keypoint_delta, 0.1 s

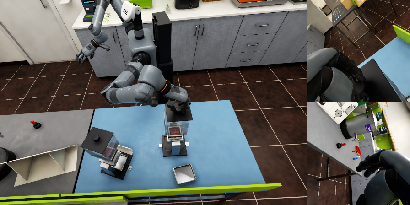R -566 689 989, -58 80 14, -50 -22 -84, 86, tips 16 -4 124, 28 98 125, 6 98 124, -17 98 121. L 73 564 401, 4 100 1, -100 4 -5, 18, tips 17 -27 123, 25 -62 125, 6 -62 125, -13 -55 121. Base. Camera 1707, -5 78 62, 100 7 0

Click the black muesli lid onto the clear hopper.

R501500500497498496502500504t500500500i500499500m500499500r500500500 L493509500513500502483501501t503474491i499517494m500511495r500500500 B500500500
